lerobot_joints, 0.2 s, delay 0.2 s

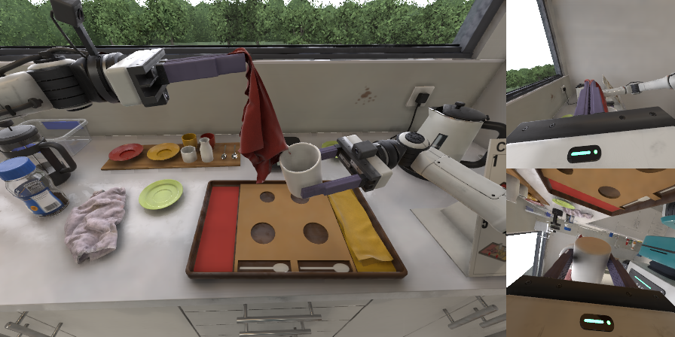R joints 54 50 -51 81 148 -78 90, 470 -120 183, -16 98 -13, -98 -18 -12, 76. L joints 104 50 -97 97 14 37 87, 502 2 398, 9 -99 9, -100 -9 -1, 2. Torso joints 334. Base. Head -3 39. Camera 156 -5 464, 78 -4 -63, -5 -100 0
{"right_j1.pos": 54.3, "right_j2.pos": 50.2, "right_j3.pos": -51.4, "right_j4.pos": 81.3, "right_j5.pos": 147.9, "right_j6.pos": -78.1, "right_j7.pos": 90.4, "right_grip.pos": 59, "left_j1.pos": 104.2, "left_j2.pos": 49.5, "left_j3.pos": -97.1, "left_j4.pos": 97.1, "left_j5.pos": 14.4, "left_j6.pos": 37.4, "left_j7.pos": 87.2, "left_grip.pos": 1, "t1.pos": 334.0, "forward.pos": 0.0, "left.pos": 0.0, "turn_left.pos": 0.0, "pan.pos": -3.0, "tilt.pos": 39.0}

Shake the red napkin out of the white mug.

{"right_j1.pos": 53.6, "right_j2.pos": 50.7, "right_j3.pos": -51.8, "right_j4.pos": 80.8, "right_j5.pos": 147.3, "right_j6.pos": -78.4, "right_j7.pos": 90.4, "right_grip.pos": 51, "left_j1.pos": 104.9, "left_j2.pos": 50.3, "left_j3.pos": -96.0, "left_j4.pos": 96.7, "left_j5.pos": 15.3, "left_j6.pos": 38.2, "left_j7.pos": 87.8, "left_grip.pos": 1, "t1.pos": 334.1, "forward.pos": -0.1, "left.pos": 0.1, "turn_left.pos": 0.0, "pan.pos": -3.1, "tilt.pos": 39.0}
